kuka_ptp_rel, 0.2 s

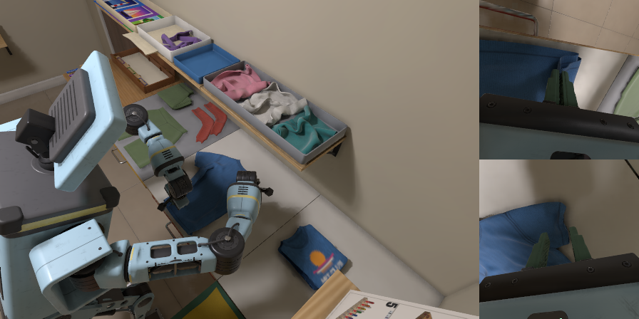R joints 107 35 -97 77 81 -69 -100, 621 -227 830, 16 3 -99, -56 -82 -12, 34. L joints 114 -5 -116 89 94 -87 -86, 386 0 803, -5 39 -92, 1 92 39, 3. Torso joints 417. Base. Camera 164 -658 1831, 44 49 -75, 77 -64 3

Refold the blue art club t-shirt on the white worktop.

R: PTP_REL {A1 -0.53, A2 -0.58, A3 0.34, A4 -1.77, A5 0.21, A6 0.62, A7 -0.24}
L: PTP_REL {A1 -0.75, A2 -1.67, A3 -0.67, A4 -2.17, A5 0.27, A6 -1.18, A7 -0.28}
L: GRIP(1.2)
